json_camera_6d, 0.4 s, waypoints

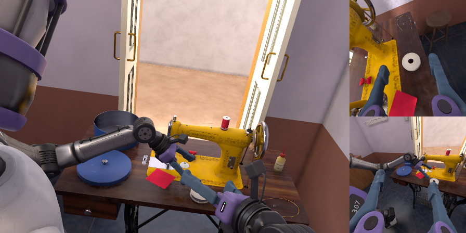R 69 136 609, -44 -25 86, 81 29 50, 100. L 52 174 1011, 70 63 33, -8 52 -85, 94. Camera 753, 12 -87 -49
{"right": {"position": [0.069, 0.136, 0.609], "rotation": [0.380, -0.922, -0.074, 0.812, 0.294, 0.505], "gripper": 0.100}, "left": {"position": [0.052, 0.174, 1.011], "rotation": [0.709, -0.570, -0.416, -0.077, 0.523, -0.849], "gripper": 0.094}}

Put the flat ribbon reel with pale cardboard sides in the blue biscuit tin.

{"right": {"position": [0.070, 0.136, 0.609], "rotation": [0.381, -0.922, -0.074, 0.811, 0.294, 0.506], "gripper": 0.100}, "left": {"position": [0.097, 0.255, 1.056], "rotation": [0.755, -0.557, -0.346, -0.045, 0.482, -0.875], "gripper": 0.094}}
